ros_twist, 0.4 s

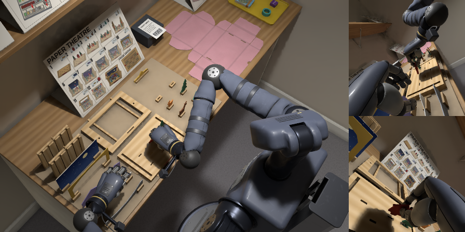R 482 2 914, 46 -23 -86, 88 -5 48, 0, tips 15 38 124, 16 53 126, 6 45 65, -10 41 58, -22 41 53. L 447 218 947, 10 -53 -84, -17 83 -54, 31, tips 15 -24 124, 21 -70 126, 4 -70 126, -12 -71 122, -27 -72 109. Base. Camera 83 539 2194, 27 -45 -85, -80 -60 7

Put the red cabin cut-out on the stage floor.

right_twist: {linear: {x: -0.013, y: -0.002, z: -0.017}, angular: {x: 0.05, y: -0.13, z: -0.05}}
right_gripper: {position: 0.000}
right_thumb: {thumb_x: 0.000, thumb_y: 0.000, thumb_z: 0.000}
right_index: {index_x: 0.000, index_y: 0.000, index_z: 0.000}
right_middle: {middle_x: 0.000, middle_y: 0.000, middle_z: 0.000}
right_ring: {ring_x: 0.000, ring_y: 0.000, ring_z: 0.000}
right_little: {little_x: 0.000, little_y: 0.000, little_z: 0.000}
left_twist: {linear: {x: 0.000, y: 0.000, z: 0.000}, angular: {x: 0.00, y: 0.00, z: 0.00}}
left_gripper: {position: 0.031}
left_thumb: {thumb_x: 0.000, thumb_y: 0.000, thumb_z: 0.000}
left_index: {index_x: 0.000, index_y: 0.000, index_z: 0.000}
left_middle: {middle_x: 0.000, middle_y: 0.000, middle_z: 0.000}
left_ring: {ring_x: 0.000, ring_y: 0.000, ring_z: 0.000}
left_little: {little_x: 0.000, little_y: 0.000, little_z: 0.000}
cmd_vel: {linear: {x: 0.000, y: 0.000}, angular: {z: 0.000}}
